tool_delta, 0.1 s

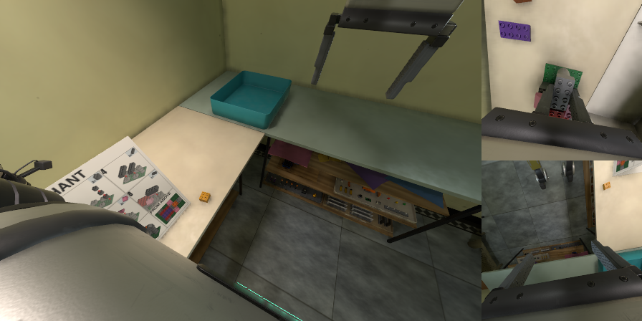R 192 125 279, 0 100 0, -91 0 42, 110. L -568 481 197, 0 100 0, 90 0 -43, 30. Base. Head 25 50. Camera 1343, 0 77 64, 100 0 0

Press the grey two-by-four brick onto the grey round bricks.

R500502500500500500500 L499500504499500500490 B500500500
